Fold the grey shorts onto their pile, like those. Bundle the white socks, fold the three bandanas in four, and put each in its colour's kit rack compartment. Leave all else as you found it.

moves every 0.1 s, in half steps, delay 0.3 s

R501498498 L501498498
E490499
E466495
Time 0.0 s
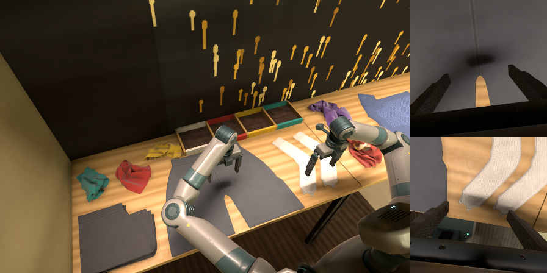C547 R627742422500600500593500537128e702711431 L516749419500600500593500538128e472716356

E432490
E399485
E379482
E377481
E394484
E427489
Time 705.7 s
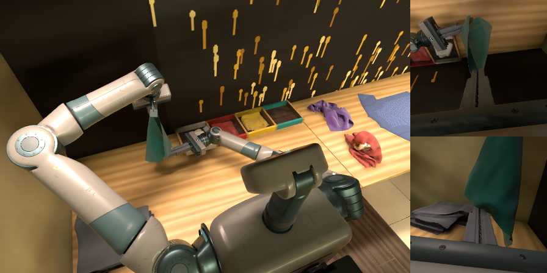C547 R450730435414494449449500586002e580730422 L445668437484589543407500464002e397616347

hold
B500498500
B500491498
B501481496
R508496501 B502471495
B502462493
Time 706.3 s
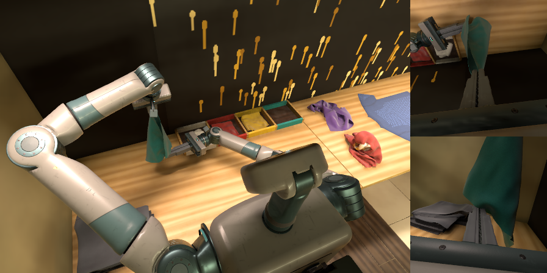C547 R451730435414494449449500586002e581730422 L445668437484589543407500464002e398616347

B502453491
B503446489
B503440489
B503435487
B503431487
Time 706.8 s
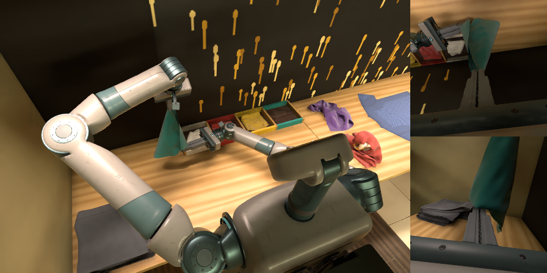C547 R471729445413494452452500587002e598730428 L465668447485589543406500466002e413616357

B503428486
B503426486
B503425485
B503427485
B503429486
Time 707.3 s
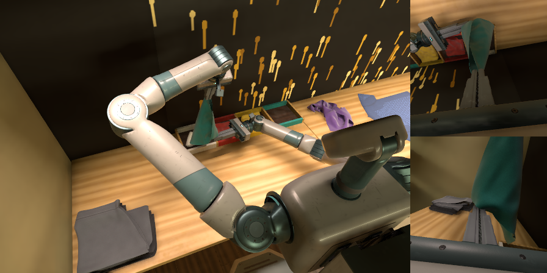C547 R509729462411494456456500590002e634730439 L503668465487589544405500470002e446616376

B503433487
B503438488
B503445489
B503452491
B502460492
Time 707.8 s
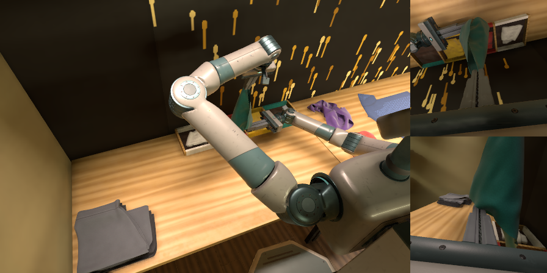C547 R551729478408494460460500592002e674730449 L545668481489589544403500475002e484616395

B501469494
B501479496
B501488498
hold
hold
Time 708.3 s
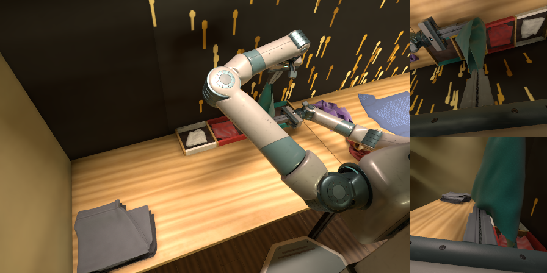C547 R575729486407494463463500593002e700730454 L570668490490589544403500478002e508616407

hold
hold
hold
hold
hold
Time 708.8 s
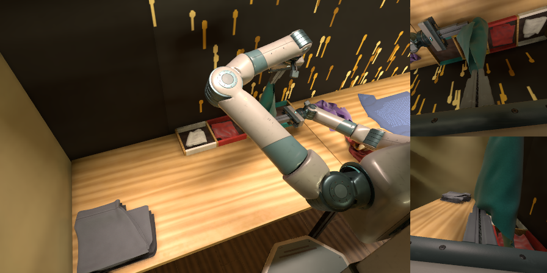C547 R576729486407494463463500593002e703730455 L571668490490589544402500478002e511616408

hold
hold
hold
hold
hold
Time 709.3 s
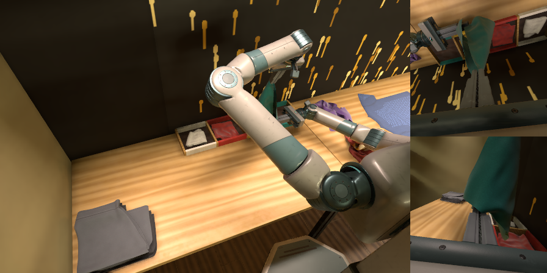C547 R577729487407494463463500593002e703730455 L571668490490589544402500478002e511616408

hold
hold
hold
hold
hold
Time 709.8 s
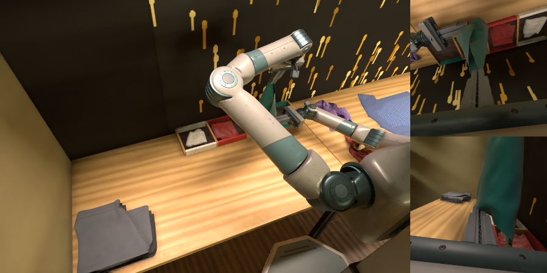C547 R577729487407494463463500593002e703730455 L571668490490589544402500478002e511616408

hold
hold
hold
hold
hold
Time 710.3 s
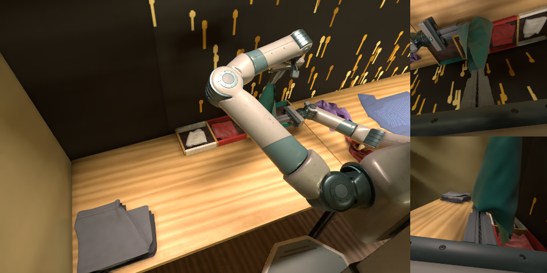C547 R577729487407494463463500593002e703730455 L571668490490589544402500478002e511616408

hold
hold
hold
hold
hold
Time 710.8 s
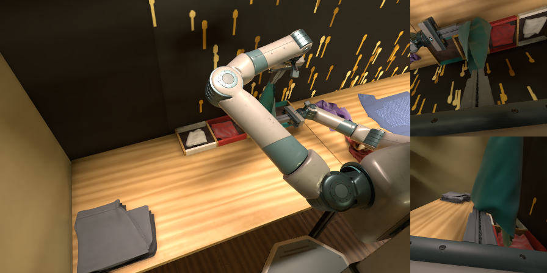C547 R577729487407494463463500593002e703730455 L571668490490589544402500478002e511616408

hold
R503498495500500498500 L503498497500496500500
R504498493501502496500 L504498493498492500500
R507498487503502495500 L504498491497484497500
R512496482504504493500 L507500487495478497500
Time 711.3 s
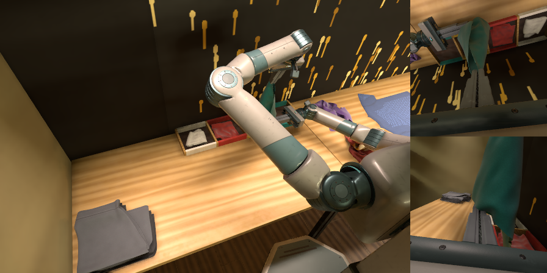C547 R577729487407494463463500593002e703730455 L571668490490589544402500478002e511616408

R517496479504504491500 L508502485493472496500
R520496478505504489500 L509502486491470496500
R520496476505504489500 L508502485491468496500
R522496476505504489500 L506502485491466496500
R522498476505504487500 L506504483491466496500
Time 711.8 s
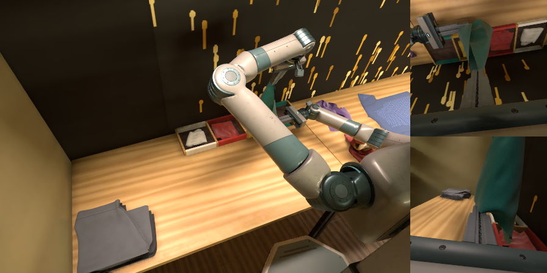C547 R579729484406500465465500594002e709729455 L572669488486591539407502464002e514615410

R524498477505504487500 L506504483491464496500
R526498477505504487500 L508504481491466496500
R526498477505504489500 L508506481491466496500e525490516
R528496478503504488500 L508506481491466494500
R526496477503504488500e542470512 L508504481491466494500
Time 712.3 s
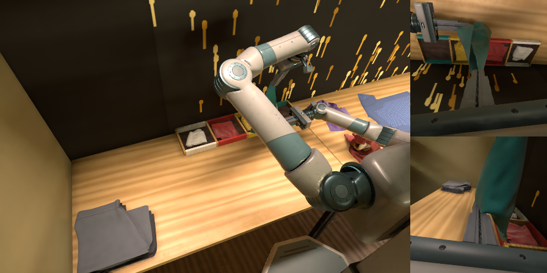C547 R582729480406508468468500595002e717727455 L573670486482593531416501445002e518613413

R526496477505504487500 L508504481491466494500
R528498478506502485500 L506504483492466492500
R530496476506502485500 L508506481492466490500
R533496475506502483500 L508508481493468488500
R535494473507502481500 L509508479495468486500
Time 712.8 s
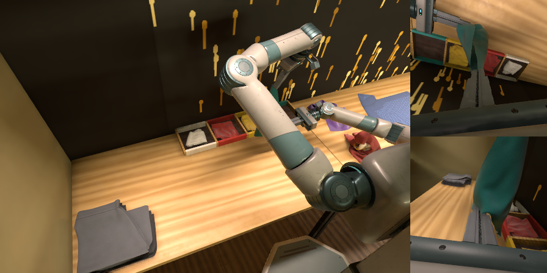C547 R587729476406517471470500596002e726722457 L575671483479596520431501428002e522611415

R537492474505502481500 L509508479495468485500
R539492474505502481500 L507508479495468485500
R541492475505502481500 L507508481493468484500e492508498
R543490473507502481500 L507508481493468484500
R545488476507502481500 L507510481493468484500
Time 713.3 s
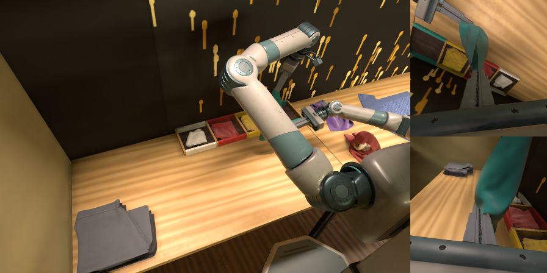C547 R594728471408529473472500596002e735713460 L576673479484598512449502414002e522612416

R547488476505502481500 L507510479493468484500
R546490480505502481500e535442508 L507510479493468484500
R547490482505502481500e534444506 L507512479493468484500
R547488484507502481500e532444505 L507512477493468484500
R548484487505502481500e530448503 L507512477493468484500
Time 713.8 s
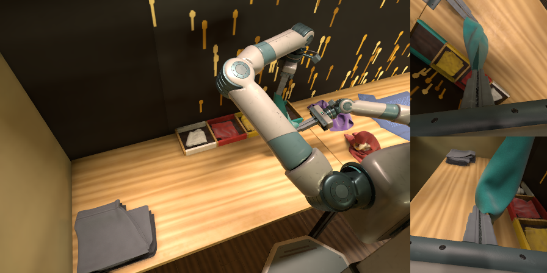C547 R602727467412542476474500597002e743701462 L577675476493600505469503405002e520614415

R550482489505500481500e528448502 L508512475495470485500
R551482493505500477500 L510514476496470483500
R550482495508498473500 L510516474498472481500
R553480500509498469500 L508516473501474478500
R555476501510498467500 L509518471502476476500
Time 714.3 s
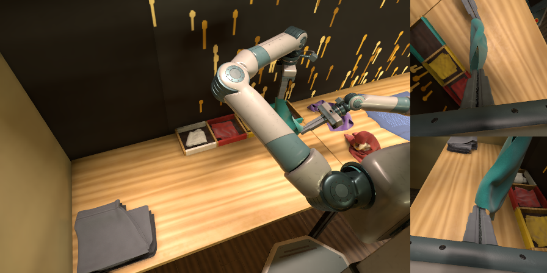C547 R612724465418553479475500597002e750690463 L579677472503600501490501400002e516616413

R559474504510498465500 L509520471502478474500
R560470506510498465500 L511522470502478474500
R560468508511498463500 L513522470504478474500
R559466510509498463500 L513522470504476476500e458530459
R557466509508498465500e485424513 L513520470504476476500
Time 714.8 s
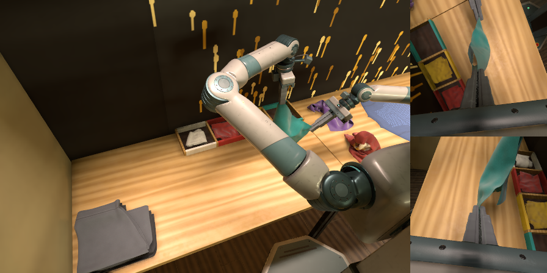C547 R623720465431570482474499597002e753678465 L581681467518598503508501400002e508621408

R553466508508496465500e480430514 L511520470502478476500
R548466507510496465500 L511520470504482476500
R539464507510496465500 L513520470504486476500
R534468506511498463500 L513522470505490477500
R532468505511498463500 L513524470505492477500
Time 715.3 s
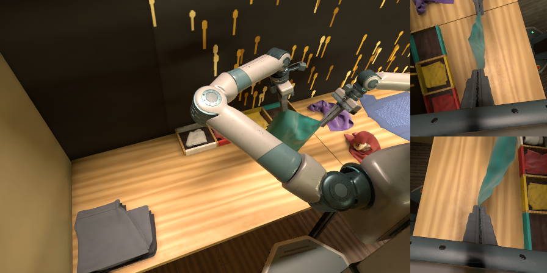C547 R635714467452586486472500596002e751662467 L583686461534594509524501403002e497628397

R530468505513498464500 L511522470505494477500
R530466505512496466500 L511522472507496477500
R528466504512496466500 L511522472507496477500
R526468504510496465500 L511522472507496479500
R522470503510496467500 L511522472507498481500
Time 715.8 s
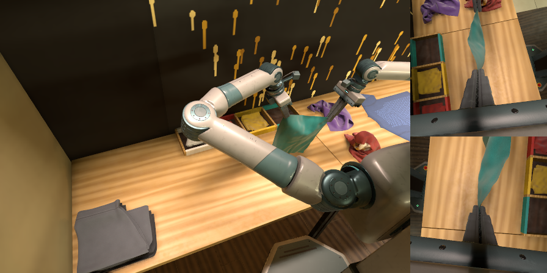C547 R641708469474596492470500596002e743649470 L585691456547587515530500405002e490636389

R518472502509498469500 L510520474507498481500
R514476501508498475500 L509516479506498485500
R510480500507498481500e460464503 L508512483503498488500
L505506489502498492500
hold
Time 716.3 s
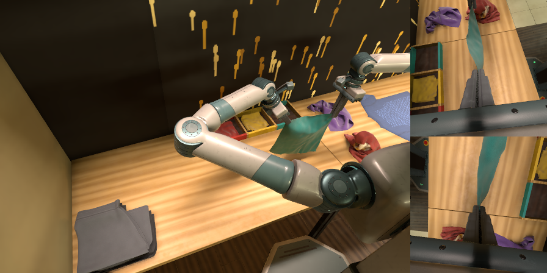C547 R645702470493600498468500595002e735641472 L587695452557580519531501405002e486643382

hold
R504498499
hold
L502498499
hold
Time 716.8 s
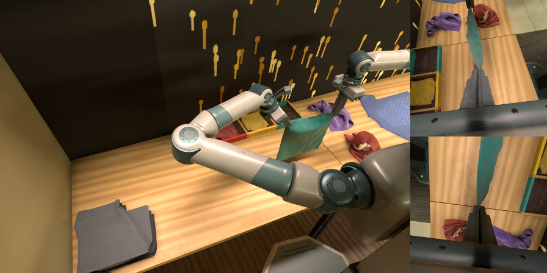C547 R645701470500600500468500595002e730636472 L587696450561577521532500405002e484647378

hold
R503498497 L504498499
hold
hold
hold
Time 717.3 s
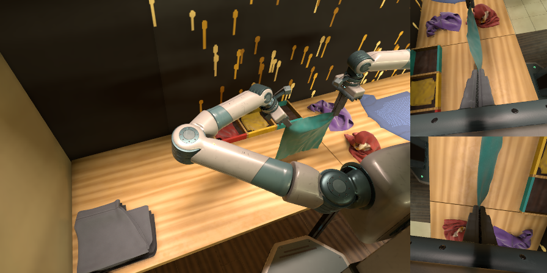C547 R645701470500600500468500595002e731636472 L587696450561577521532500405002e484647378

hold
hold
hold
hold
hold
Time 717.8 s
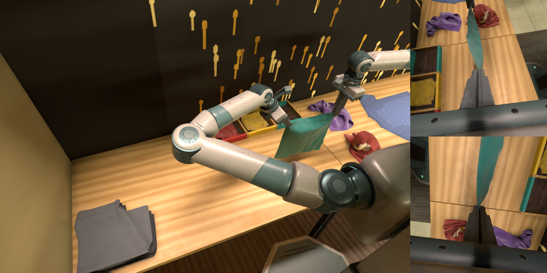C547 R646701470499600500468500595002e731636472 L588696450561577521532500405002e484647378

hold
hold
hold
hold
hold
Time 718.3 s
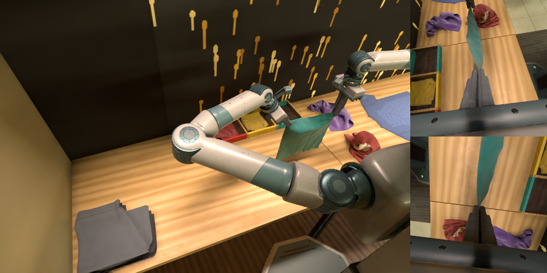C547 R646701470499600500468500595002e731636472 L588696450561577521532500405002e484647378

hold
hold
hold
hold
hold
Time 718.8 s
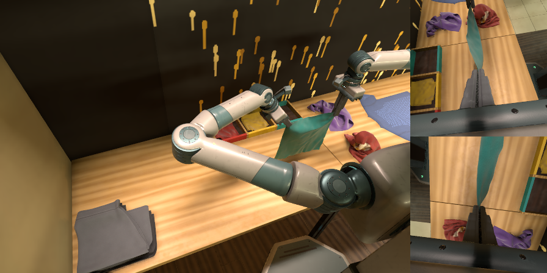C547 R646701470499600500468500595002e731636472 L588696450561577521532500405002e484647378

hold
hold
hold
hold
R503508497 L503508497
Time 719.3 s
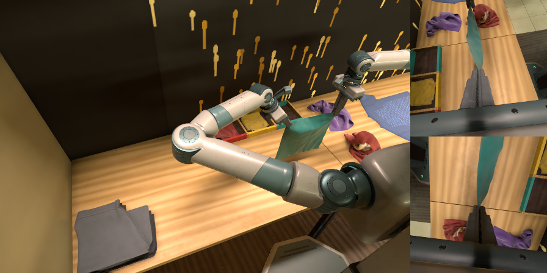C547 R646701470499600500468500595002e731636472 L588696450561577521532500405002e484647378

R503518497 L505520497
R503534497 L503536495e501508504
R502544499500502498500 L503544497
R500548502 L502550500
R498546510 L500548508
R492540527 L494544525
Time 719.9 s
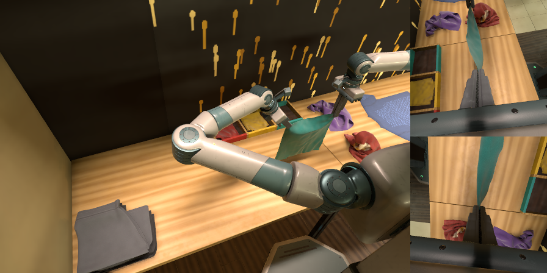C547 R646703470500600500468500595002e731638472 L588699450561577521532500405002e484648379

R488538544 L486538544
R483534556 L481536555
R482534559 L480534559
R480536557 L480536559
R481536555e475520509 L480536557
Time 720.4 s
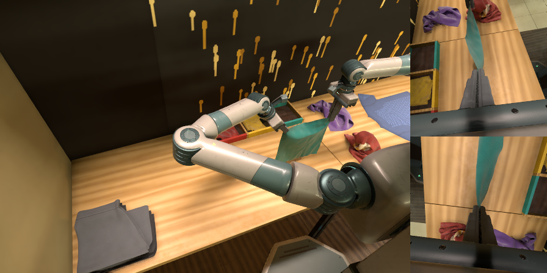C547 R645712473501600500468501595002e729643474 L587708453561577521532500405002e484651381

R482538551 L483538556
R484540550 L484538552e516514537
R485540548 L484538550
R487540546 L486538550
R485542546 L486540550
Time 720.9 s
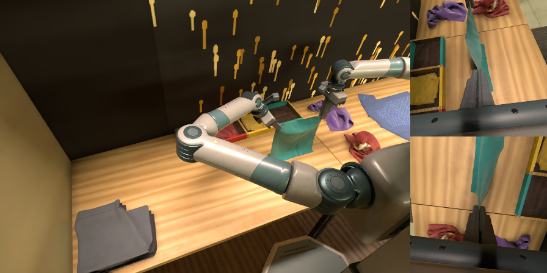C547 R640719485501600499468501595002e724648476 L583716465561577520532500405002e486655387

R485544546 L487542548
R485546546 L488544544501500502500
R487546546 L488546542
R489546545 L486546542
R490546543 L484548541
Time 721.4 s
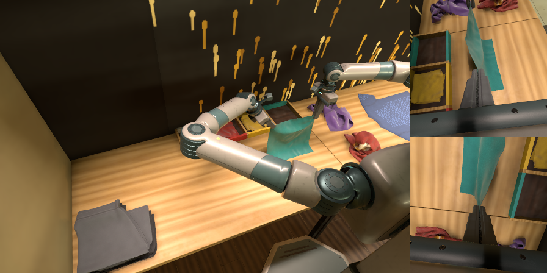C547 R637728494501600499468501595002e720653477 L580724475561577520532500405002e489659393

R491544539 L485544538e518528529
R490540535 L488542532e515522524
R492534527 L492534527
R495528521 L495528519
R497516512 L499516512
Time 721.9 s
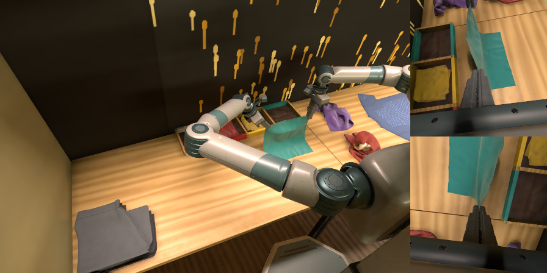C547 R634737503501600499468501595002e715660478 L577734484561577520532500405002e492665398

R499508506
hold
hold
hold
hold
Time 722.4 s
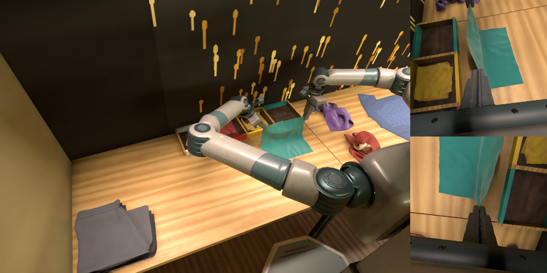C547 R633743508501600500468500595002e712663479 L575739488560577521532500405002e494667401

R503500495503500503500 L503500497502500500500
R506502493507500504500 L504502493506500501500
R507506487513500505500 L505506487511498505500
R510510484517500506500 L509508479515498508500
R510514476521498509500 L510512474521498509500
R513516472522498509500e543502494 L514516468522500509500
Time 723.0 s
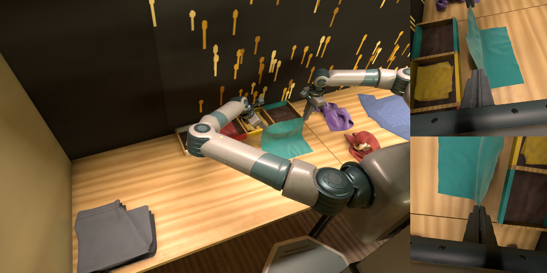C547 R633743507499600502468498595002e713663479 L575739488560577522532502405002e493667401

R512518466524498510500 L515520462524500510500e486494474
R513518464526500510500 L516520459524500510500
R514522458526500510500 L517522453524500510500
R514524456526500510500 L516524448524500512500
R515528454526500510500 L521528447524500512500
